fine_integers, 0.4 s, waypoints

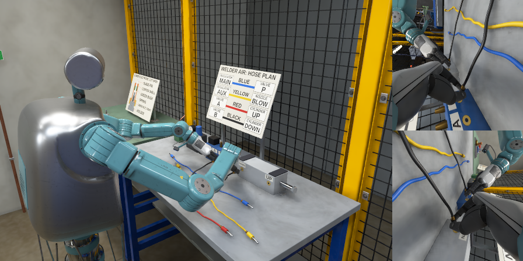R 651 -144 900, 67 0 -74, 0 100 0, 2, tips 14 36 124, 16 60 126, 7 45 63. L 651 6 899, 67 -1 -74, 0 100 -1, 2, tips 16 -35 124, 16 -59 126, 7 -45 62. Base. Camera -181 -1067 1534, 53 78 -34, 82 -57 -2
65122,-14429,89971,7,24084,1,212,1442,3564,12418,1568,6012,12574,658,4540,6283,65079,616,89916,-6,24022,-85,204,1584,-3495,12399,1564,-5904,12560,658,-4494,6230,0,0,0

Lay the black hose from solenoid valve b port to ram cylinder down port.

65189,-14470,89940,34,24006,-8,684,1438,3249,12425,1568,6428,12585,643,4443,6417,65311,741,89677,-29,24021,-65,654,1576,-3163,12404,1555,-6174,12566,654,-4498,6223,9,-23,2
